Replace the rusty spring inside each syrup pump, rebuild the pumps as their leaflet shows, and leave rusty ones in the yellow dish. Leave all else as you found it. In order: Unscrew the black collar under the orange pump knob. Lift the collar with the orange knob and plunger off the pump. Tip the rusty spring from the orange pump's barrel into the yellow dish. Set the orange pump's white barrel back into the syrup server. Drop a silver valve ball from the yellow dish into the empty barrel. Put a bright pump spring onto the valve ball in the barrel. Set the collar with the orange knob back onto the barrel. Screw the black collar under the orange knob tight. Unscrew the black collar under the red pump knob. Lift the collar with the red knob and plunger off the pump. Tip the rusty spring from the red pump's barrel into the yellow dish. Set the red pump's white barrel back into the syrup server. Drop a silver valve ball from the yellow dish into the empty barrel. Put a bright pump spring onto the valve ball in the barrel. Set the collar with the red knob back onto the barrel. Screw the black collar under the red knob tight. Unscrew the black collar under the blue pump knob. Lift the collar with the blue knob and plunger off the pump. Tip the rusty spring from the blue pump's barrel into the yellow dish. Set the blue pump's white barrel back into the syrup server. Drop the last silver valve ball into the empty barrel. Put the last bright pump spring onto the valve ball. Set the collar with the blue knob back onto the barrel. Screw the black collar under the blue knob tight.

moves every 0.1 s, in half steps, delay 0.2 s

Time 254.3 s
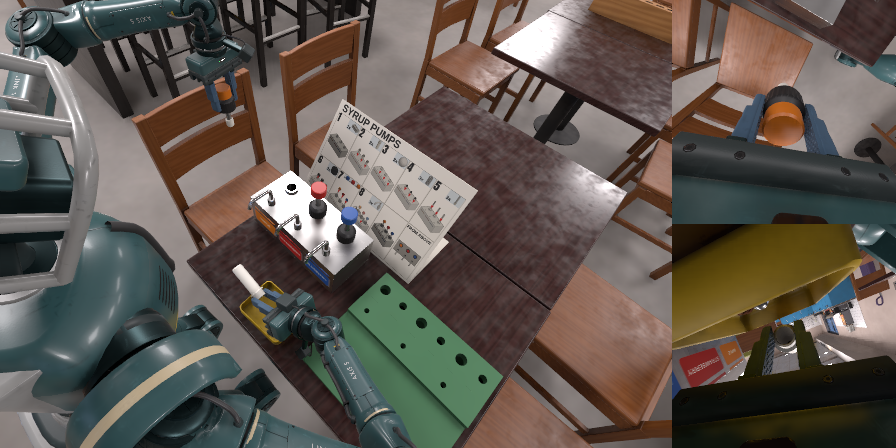C554 R470701339425540553435475428024e533643247 L445638433504600497444499417044e370598420

R500500500
hold
hold
R500500500503498495500
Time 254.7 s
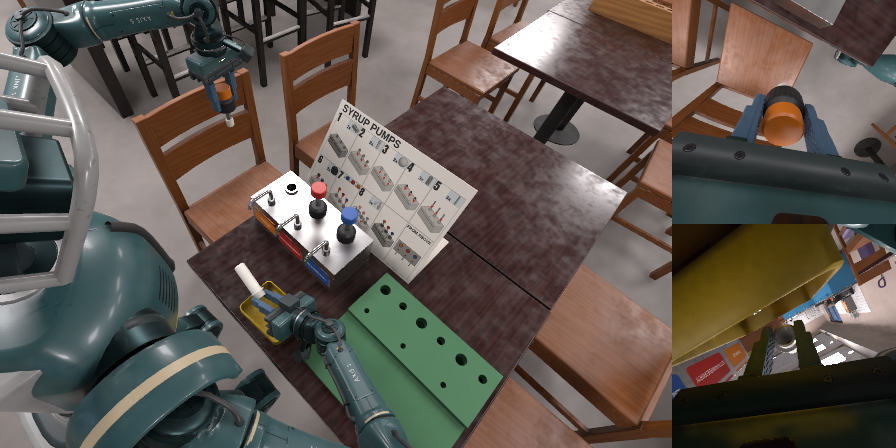C554 R470701339425538554435471429024e532644246 L445638433504600497444499417044e370598420

R500500500507496486500
R502498501516490472500
R502498501525484463500
R502496501536478455500e507480504
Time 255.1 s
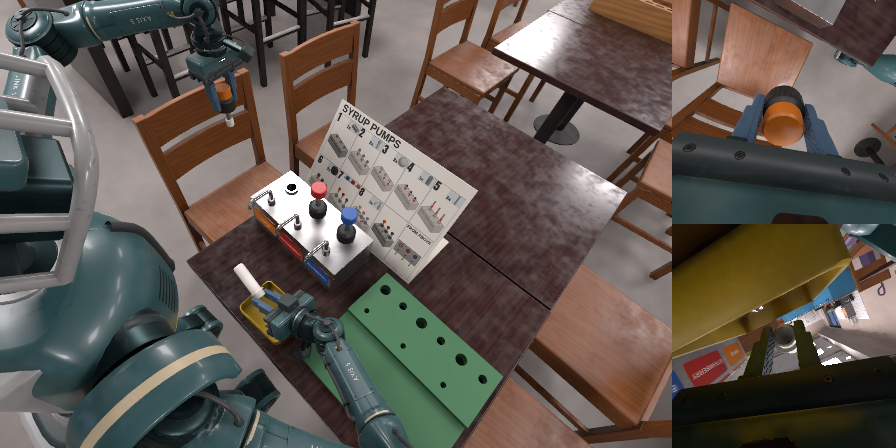C554 R470701339428543554436487424024e533642246 L445638433504600497444499417044e370598420

R502492501545472451500
R502482501548462450500
R502476501549452453500
R502472501550446458500
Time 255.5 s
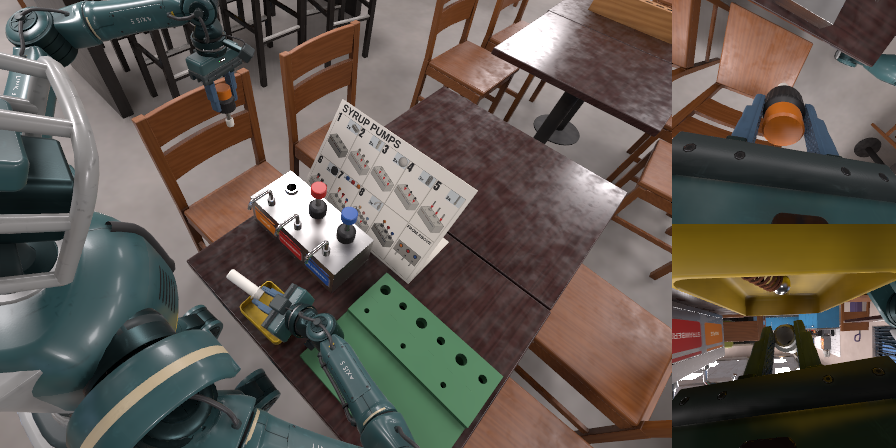C554 R470699339432550553454527415024e534639247 L445638433504600497444499417044e370598420

R499470502553444462500e502500505
R499462502556440465500e503500513
R497452501558436469500e504500515
R496448500559434476500e504504518
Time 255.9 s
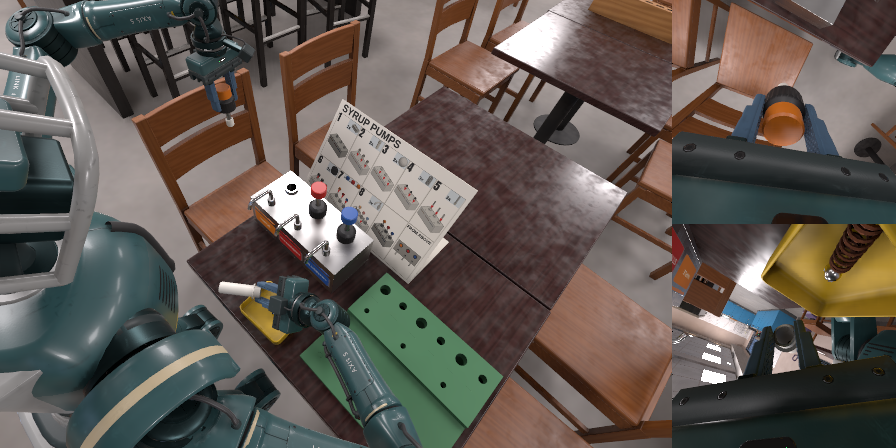C554 R470690339425552542509570429024e534638248 L445638433504600497444499417044e370598420

R497446501557436480500
R497440501551446479500
R497432501542460474500
R500418500533478465500
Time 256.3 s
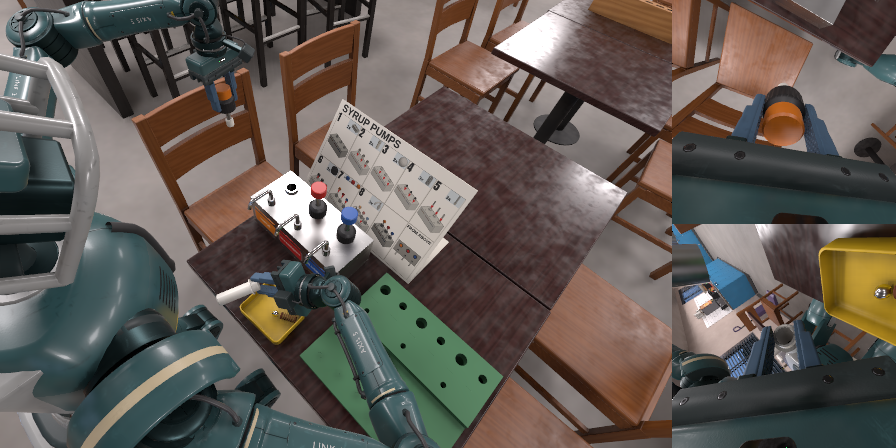C554 R469678339419551529544586473024e535638252 L445638433504600497444499417044e370598420

R504404504531492457500
R507396513530502450500e508426497
R512398526529512447500e507422508
R515414555525524450500e507424539
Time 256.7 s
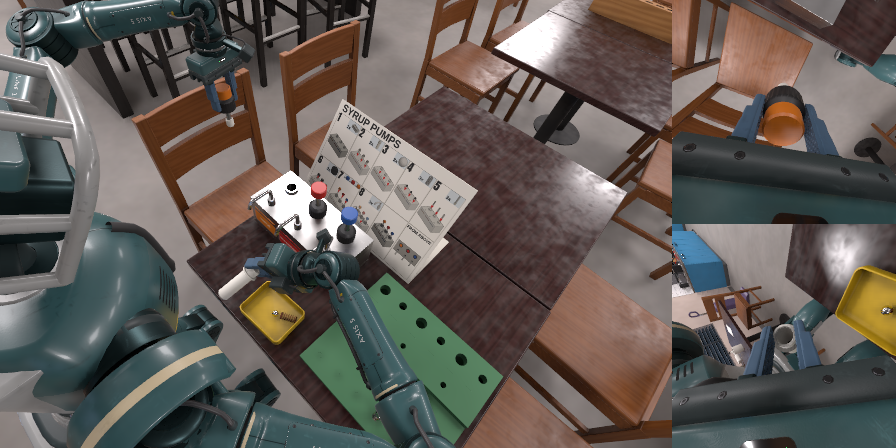C554 R470660340434566536568573492024e537626252 L445638433504600497444499417044e370598420

R519434581521534454500
R521458605516544459500
R524476616512550463500
R527486619508552466500
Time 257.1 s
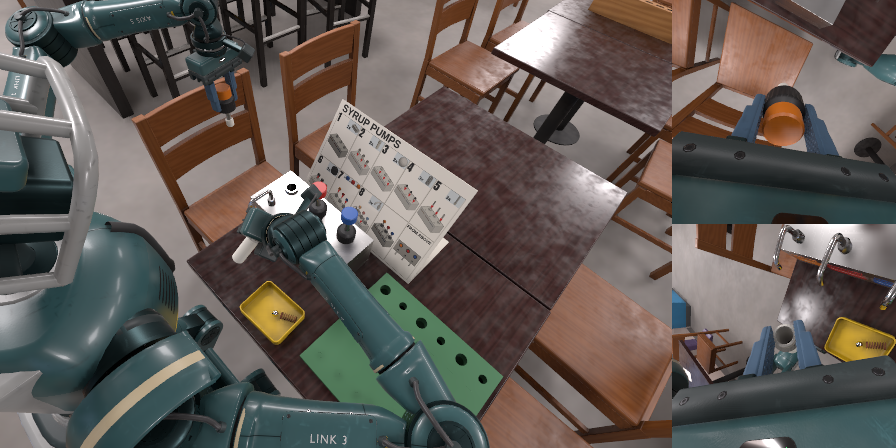C554 R474645359476576560588544480024e538611266 L445638433503600497444499417044e370598420

R531490621504554466500
R531492616499554466500
R530494614497554467500
R528496608494552468500
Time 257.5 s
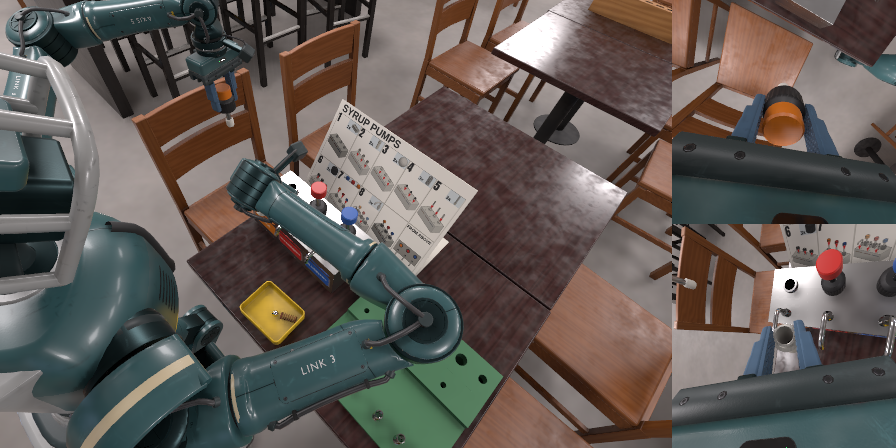C554 R480643382514576563584525452024e529599297 L445638433504600497444499417044e370598420

R525500602490548470500
R520516584490542475500
R517536564492532480500
R511556539495520488500
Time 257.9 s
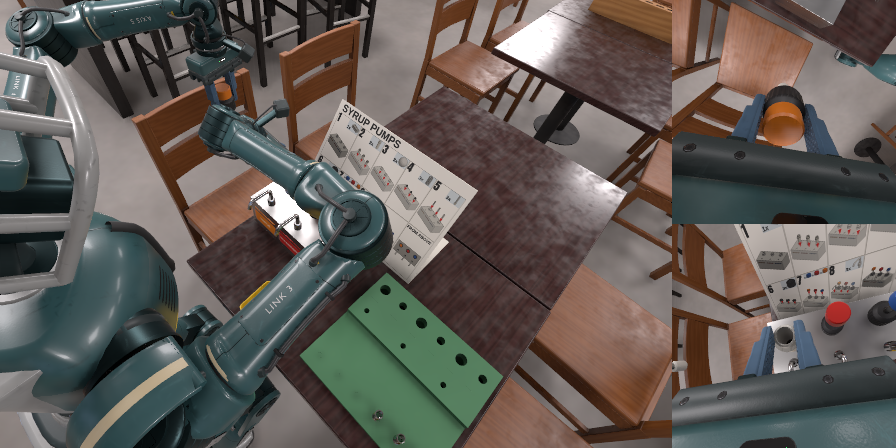C554 R485643405552571546563504423024e509594321 L445638433504600497444499417044e370598420

R505568521496510496500
R504558506
R502538501
R499518497
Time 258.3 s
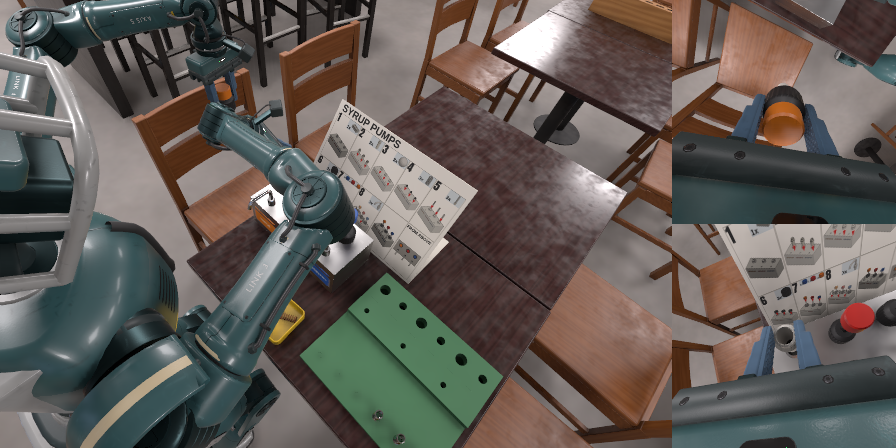C554 R486654409558570541558500418024e502600329 L445638433504600497444499417044e370598420

hold
R500502500
hold
hold
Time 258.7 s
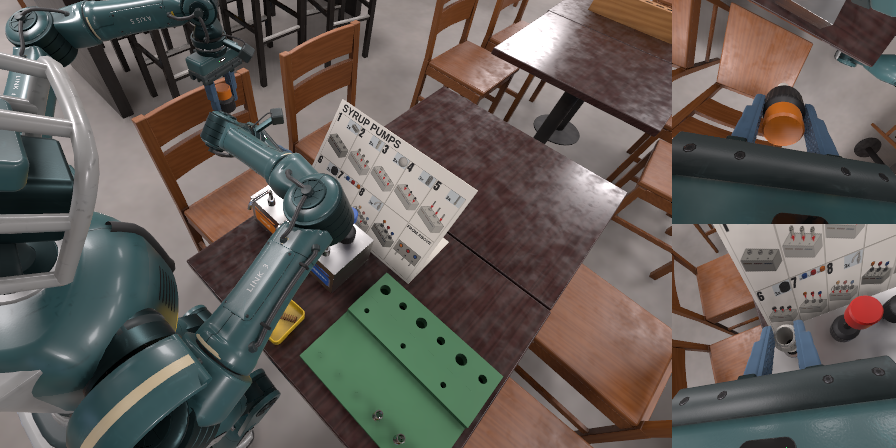C554 R486656409558570541558500418024e502601329 L445638433504600497444499417044e370598420

R500504500499500502500
R497510501497500505500
R499514502
R500518500
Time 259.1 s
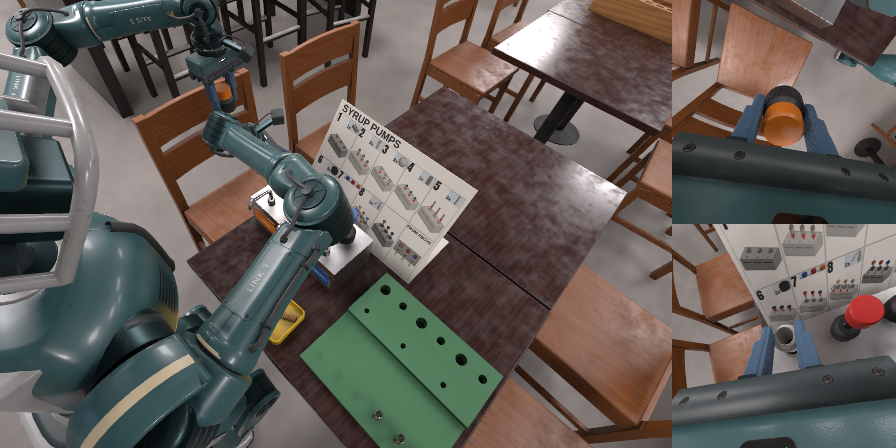C554 R486657409557572540558500418024e502602330 L445638433504600497444499417044e370598420

R500518500
R500514500
hold
hold
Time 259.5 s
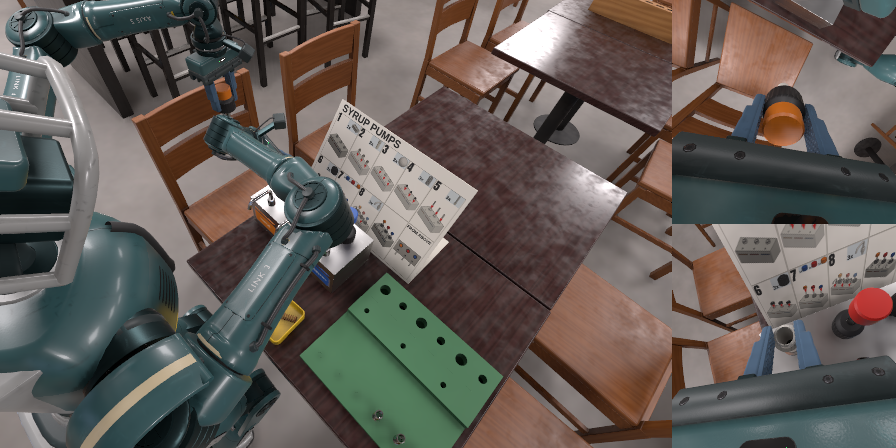C554 R486661409556572540558500418024e502604330 L445638433504600497444499417044e370598420

hold
R499512502
R499528502
R497550501500500500500
R497562501
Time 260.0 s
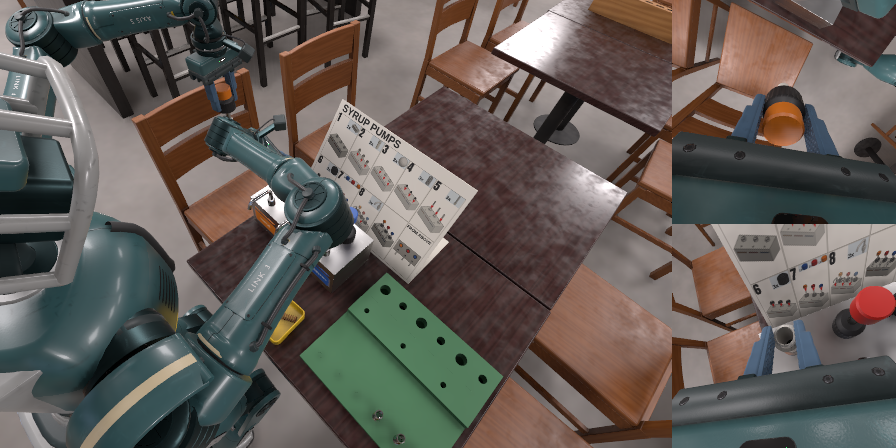C554 R486663409556572540558500418024e502605331 L445638433504600497444499417044e370598420

R497556501
R500542500
R500530500
R500522500
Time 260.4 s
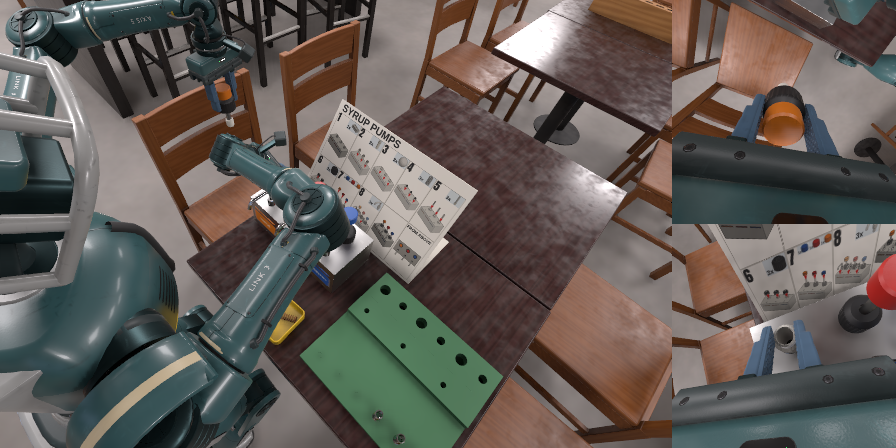C554 R486674409556572539558500418024e501611332 L445638433504600497444499417044e370598420

R500512500
R500504500500500500520
hold
hold
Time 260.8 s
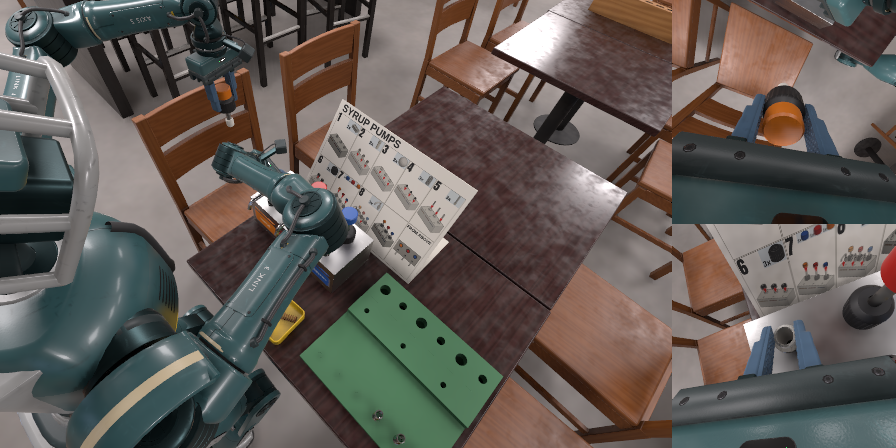C554 R486678409556572540558500418026e501613332 L445638433504600497444499417044e370598420

hold
hold
hold
R502488501
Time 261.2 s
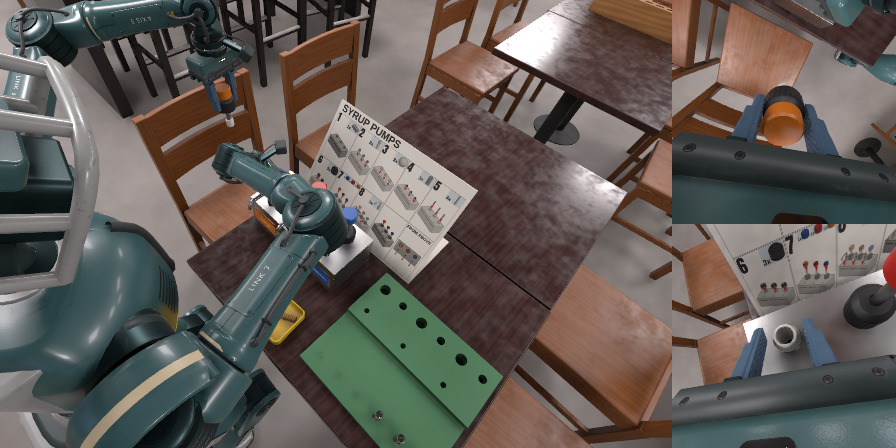C554 R486678409556572540558500418044e501613332 L445638433504600497444499417044e370598420

R502474501
R501448498
R501430494499502502486
R499424479497502505500
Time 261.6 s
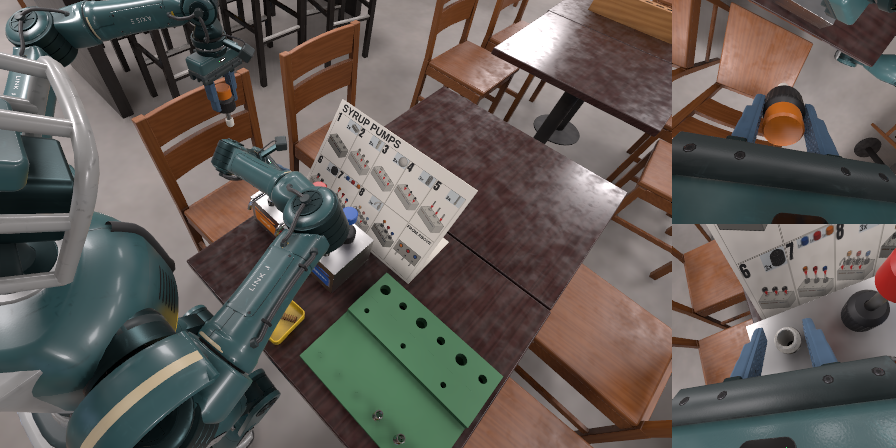C554 R486670409556573540558500418043e501610332 L445638433504600497444499417044e370598420

R497434462494504508500
R497456436490508515500
R493482411486512522500
R492498395483516525500
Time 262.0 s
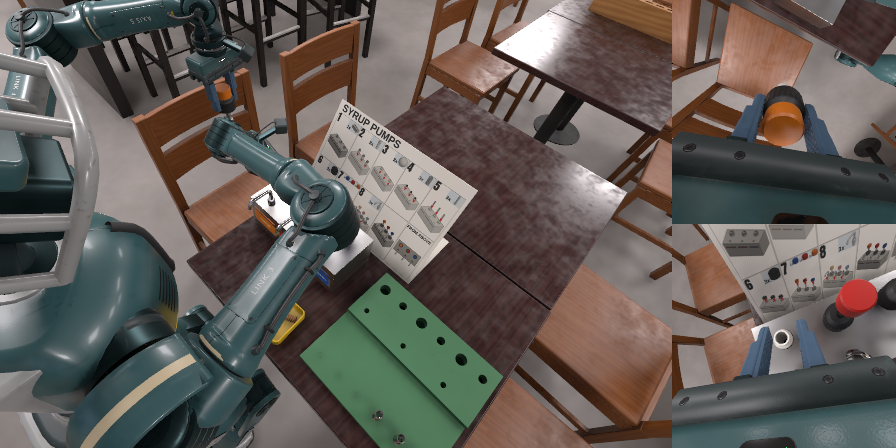C554 R485658399551579533554501416030e506601326 L445638433504600497444499417044e370598420

R493504386482516527500
R494506383483516529500
R496508379485516530500
R494508378485516530500
